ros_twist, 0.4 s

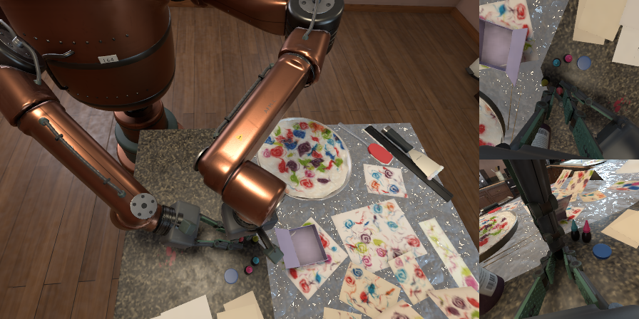R 627 368 23, 16 84 -52, 98 -19 0, 19. L 628 382 72, 0 -1 -100, 19 -98 1, 20. Camera 763 323 684, -49 10 -87, 8 99 7

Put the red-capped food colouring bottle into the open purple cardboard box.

right_twist: {linear: {x: 0.000, y: 0.000, z: 0.000}, angular: {x: 0.00, y: 0.00, z: 0.00}}
right_gripper: {position: 0.000}
left_twist: {linear: {x: 0.000, y: -0.001, z: -0.004}, angular: {x: 0.00, y: 0.00, z: 2.05}}
left_gripper: {position: 0.020}
